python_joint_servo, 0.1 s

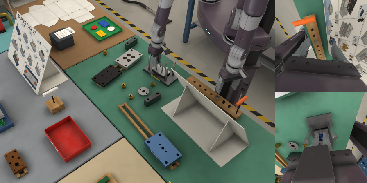R joints -30 48 31 86 1 16 84, 397 5 924, 0 0 -100, -82 -58 0, 15. L joints 64 4 47 130 -30 0 -118, 142 360 1032, 0 0 -100, 99 10 0, 72. Torso joints 871. Base. Camera 709 1157 1974, -12 -66 -74, -99 17 0
right.servo_j([-0.518, 0.832, 0.536, 1.497, 0.015, 0.276, 1.460])
right.gripper.move(0.015)
left.servo_j([1.126, 0.062, 0.820, 2.261, -0.526, -0.002, -2.065])
left.gripper.move(0.072)
torso.move(0.871)
base.move(0.000, 0.000, 0.000)

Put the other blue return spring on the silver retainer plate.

right.servo_j([-0.518, 0.848, 0.536, 1.484, 0.015, 0.273, 1.460])
right.gripper.move(0.000)
left.servo_j([1.126, 0.063, 0.819, 2.261, -0.527, -0.002, -2.065])
